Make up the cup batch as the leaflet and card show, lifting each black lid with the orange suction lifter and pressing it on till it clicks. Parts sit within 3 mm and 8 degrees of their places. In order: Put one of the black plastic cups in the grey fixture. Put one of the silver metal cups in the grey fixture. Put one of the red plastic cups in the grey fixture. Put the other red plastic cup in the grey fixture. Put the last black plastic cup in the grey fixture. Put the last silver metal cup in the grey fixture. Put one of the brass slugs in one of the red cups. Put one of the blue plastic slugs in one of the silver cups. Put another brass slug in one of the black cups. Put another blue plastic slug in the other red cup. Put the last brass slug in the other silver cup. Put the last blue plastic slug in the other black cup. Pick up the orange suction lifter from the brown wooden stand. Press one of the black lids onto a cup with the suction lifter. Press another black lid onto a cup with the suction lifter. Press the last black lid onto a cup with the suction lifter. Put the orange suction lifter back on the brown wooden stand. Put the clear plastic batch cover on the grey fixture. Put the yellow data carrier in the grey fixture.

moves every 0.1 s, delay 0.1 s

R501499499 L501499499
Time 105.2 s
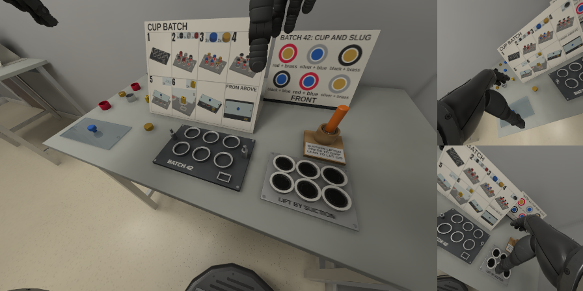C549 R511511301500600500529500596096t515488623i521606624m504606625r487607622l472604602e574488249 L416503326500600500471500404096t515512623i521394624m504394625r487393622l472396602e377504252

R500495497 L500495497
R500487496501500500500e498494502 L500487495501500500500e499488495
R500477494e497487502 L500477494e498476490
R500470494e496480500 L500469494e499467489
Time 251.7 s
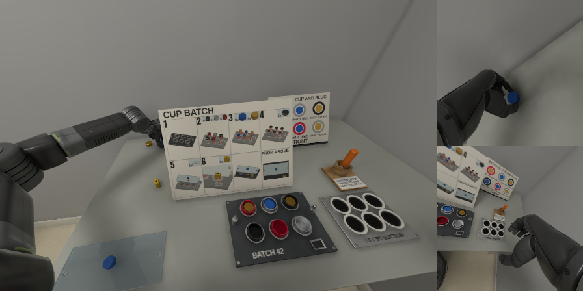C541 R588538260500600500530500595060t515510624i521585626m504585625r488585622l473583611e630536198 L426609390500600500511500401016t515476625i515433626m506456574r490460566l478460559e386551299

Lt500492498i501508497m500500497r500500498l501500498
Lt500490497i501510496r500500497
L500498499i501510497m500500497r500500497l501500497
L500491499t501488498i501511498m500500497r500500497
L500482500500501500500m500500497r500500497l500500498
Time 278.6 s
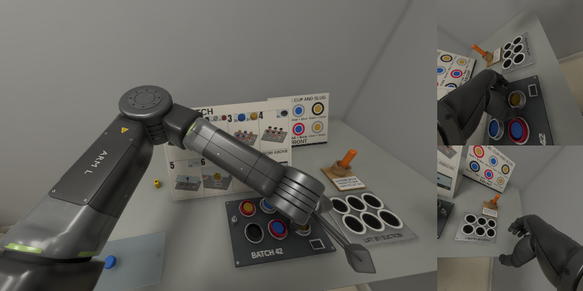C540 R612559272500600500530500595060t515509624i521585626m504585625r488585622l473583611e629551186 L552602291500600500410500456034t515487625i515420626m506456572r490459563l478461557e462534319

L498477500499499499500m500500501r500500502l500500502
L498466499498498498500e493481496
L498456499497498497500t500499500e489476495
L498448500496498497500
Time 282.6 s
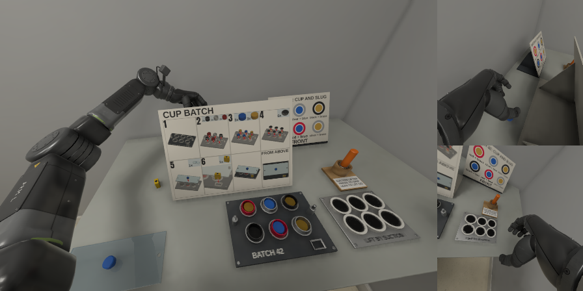C541 R612558271500600500530500595060t515509624i521585626m504585625r488585622l473583611e630551185 L480576382553576462440502420034t515487625i515420626m506456574r490459566l478461559e406558314

L499551499497497497500
L499544499497498497500
L499534500498498498500
L499525500
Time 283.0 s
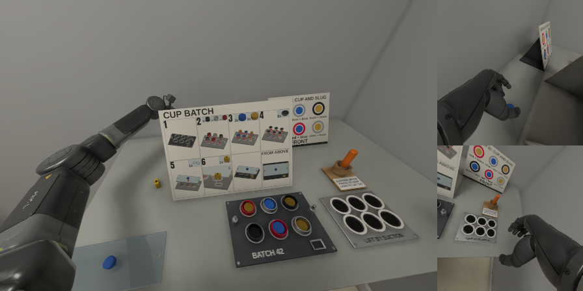C540 R612558271500600500530500595060t515509624i521585626m504585625r488585622l473583611e630551185 L480595383558572461443501418034t515487625i515420626m506456574r490459566l478461559e405568312

L499515499499499499500
L500508499
L500502499
hold
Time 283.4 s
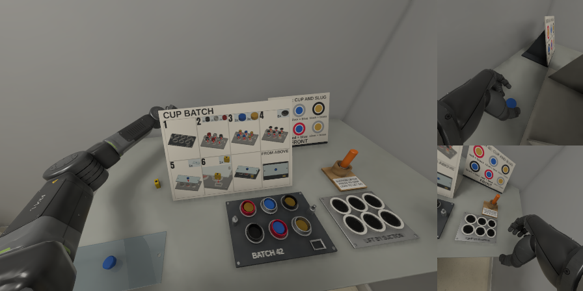C540 R612558271500600500530500595060t515509624i521585626m504585625r488585622l473583611e630551185 L481601383559571461444500417034t515487625i515420626m506456574r490459566l478461559e405570312

hold
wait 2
L499505498t500495500i500506500
L499512497
L499516497t500495500i500506500
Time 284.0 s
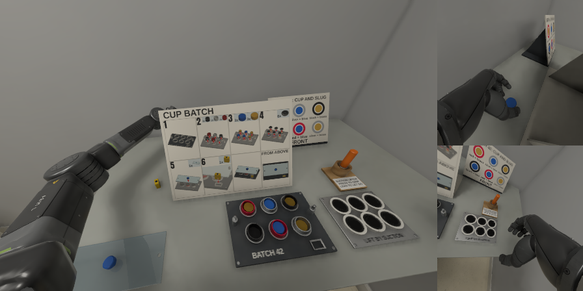C540 R612558271500600500530500595060t515509624i521585626m504585625r488585622l473583611e630551186 L480604382559571461444500417028t515483625i515424626m506456574r490459566l478461559e405571311

L499514498t500495500i500507500e500503499
L499511499t500495500i500507500
L499507499t500495500i500507500
Lt500495500i500508500
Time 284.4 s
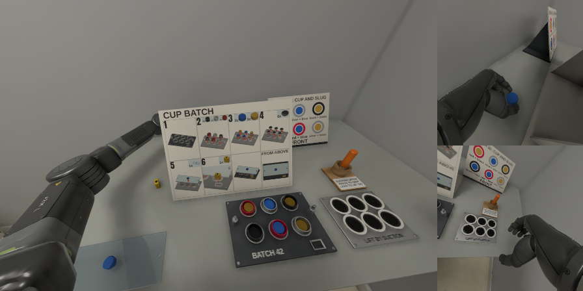C540 R612558272500600500530500595060t515509624i521585626m504585625r488585622l473583611e630551186 L480609382559571461444500417019t515478625i515432626m506456574r490459566l478461559e405573311

Lt500495500i500507500
Lt500497499i500504499
Lt500493498i501507497m500500499r500500499
Lt501488497i502511496m500500497r500500497l501500497
Lt501486497i502512497
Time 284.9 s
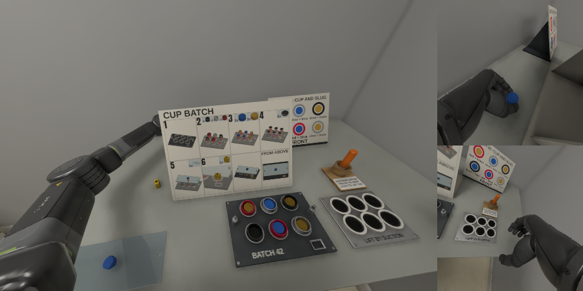C540 R612558272500600500530500595060t515509624i521585626m504585625r488585622l473583611e630551186 L480610382559571461444500417016t515477625i515435625m506456573r490459565l478461559e405573311

Li502512497m500500497r500500497
Lm500500497r500500497l501499498
Lm500500497l501499498
Lm500500497r500500497l500499498
